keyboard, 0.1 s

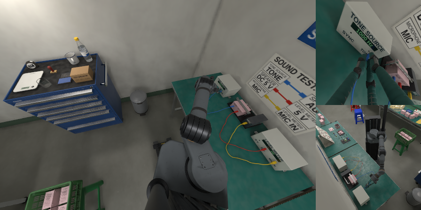R 580 785 642, 83 51 22, 49 -86 13, 13. Base. Camera 850, 0 85 53, 100 0 0

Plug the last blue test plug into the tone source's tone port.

> d2 f1 w1 x13
